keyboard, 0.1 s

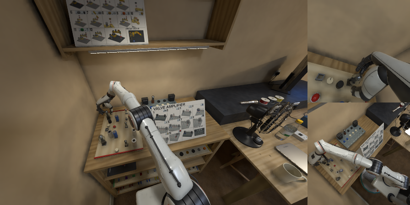R -422 634 678, 0 100 0, -99 0 12, 55, tips 21 28 176, 33 105 178, 9 105 178, -14 57 94, -30 56 84. Base. Camera 1545, 0 61 79, 100 0 0

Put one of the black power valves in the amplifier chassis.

> x1
